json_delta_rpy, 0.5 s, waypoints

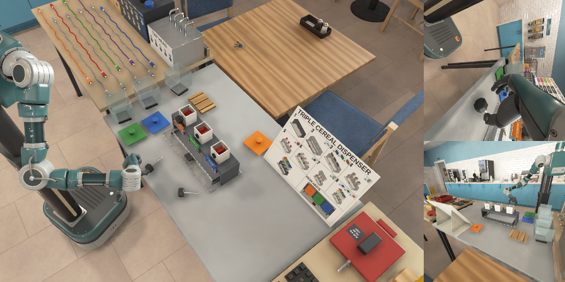R 160 -449 70, 62 -7 -78, 10 99 0, 54, tips 15 12 124, 24 81 126, 6 82 125, -10 41 66, -22 39 60. Base. Camera -283 -1125 1320, 48 33 -82, 57 -82 0

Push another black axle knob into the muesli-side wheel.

{"arm": {"position": {"x": 29.8, "y": -3.9, "z": -47.1}, "rotation": {"roll": 0.0, "pitch": 0.4, "yaw": 0.3}, "thumb": {"thumb_x": 0.4, "thumb_y": 0.2, "thumb_z": -0.1}, "index": {"index_x": 0.0, "index_y": 0.2, "index_z": 0.0}, "middle": {"middle_x": 0.0, "middle_y": 0.2, "middle_z": 0.0}, "ring": {"ring_x": 0.0, "ring_y": 0.0, "ring_z": 0.1}, "little": {"little_x": 0.8, "little_y": 0.1, "little_z": -0.1}}}
